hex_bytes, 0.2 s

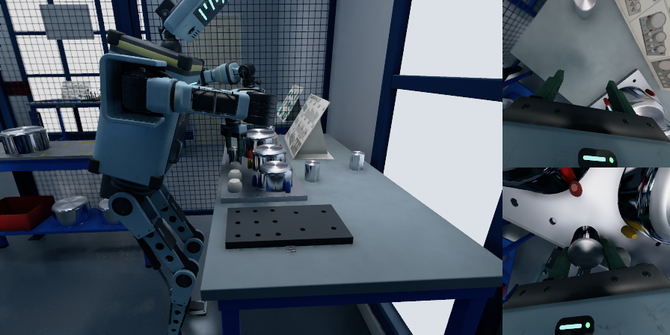R -75 334 1106, 1 100 1, 74 0 -68, 55. L 5 215 1509, 13 99 11, 60 1 -80, 80. Base. Camera 406, 0 34 94, 100 1 0

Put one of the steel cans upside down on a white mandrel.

8027FF8087F97FA7FF465800800800800800800466800800800
